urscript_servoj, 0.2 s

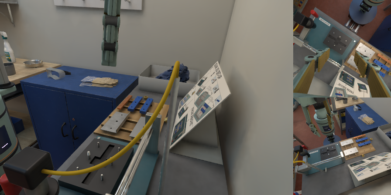R joints -3 19 97 -3 69 -21, 695 18 351, -8 -6 -99, -43 90 -2, 84. Torso joints 155. Camera 899 -373 439, -23 87 -44, 96 28 5
servoj([-0.0555, 0.3282, 1.6945, -0.0593, 1.2079, -0.3619])
rq_move(133)
set_torso([0.155])

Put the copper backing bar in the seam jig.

servoj([-0.1403, 0.3457, 1.7312, -0.0658, 1.1866, -0.4569])
rq_move(191)
